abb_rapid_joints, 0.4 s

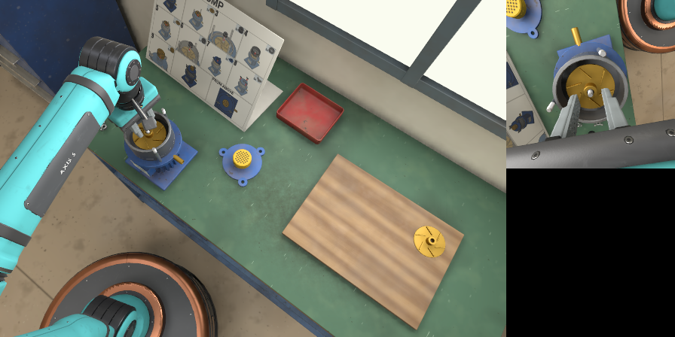R joints 3 -11 105 0 86 -70, 541 -28 191, 0 0 -100, -92 40 0, 33. Camera 226 -367 922, 36 8 -93, 27 -96 2
MoveAbsJ [3.4,-11.1,105.5,0.0,85.7,-69.9], vmax, fine, tool0;
g_MoveTo 33.2;

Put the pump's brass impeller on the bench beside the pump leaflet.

MoveAbsJ [3.3,-11.1,108.0,0.0,83.1,-70.1], vmax, fine, tool0;
g_MoveTo 32.6;
